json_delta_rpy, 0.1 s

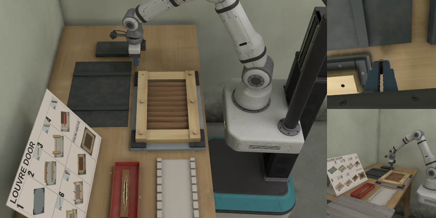R 557 -116 38, 0 0 -100, 5 -100 0, 5. Base. Camera 374 1135 1175, 3 -66 -75, -100 -5 0

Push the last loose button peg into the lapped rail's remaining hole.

{"arm": {"position": {"x": -2.2, "y": -2.2, "z": 0.3}, "rotation": {"roll": 0.7, "pitch": 1.5, "yaw": -1.7}, "grip": 0.05}}
